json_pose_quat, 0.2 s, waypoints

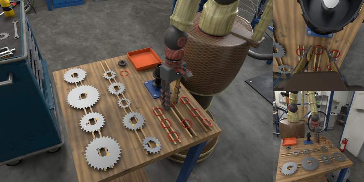R 476 95 23, 7 16 -98, -98 20 -4, 41. Base. Camera 1000 391 668, -51 -48 -71, -71 71 3
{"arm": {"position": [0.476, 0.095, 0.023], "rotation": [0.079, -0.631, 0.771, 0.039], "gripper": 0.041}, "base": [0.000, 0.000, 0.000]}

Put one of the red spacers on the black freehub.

{"arm": {"position": [0.475, 0.095, 0.025], "rotation": [0.079, -0.630, 0.771, 0.043], "gripper": 0.033}}
